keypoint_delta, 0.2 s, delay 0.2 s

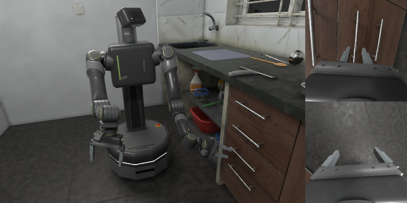R -222 535 650, -19 98 -11, -97 -17 14, 110. L 357 678 838, 94 32 -11, -33 94 -8, 36. Camera 1120, -2 40 92, 100 5 0

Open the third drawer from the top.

R500500500 L548515489500501501500501500
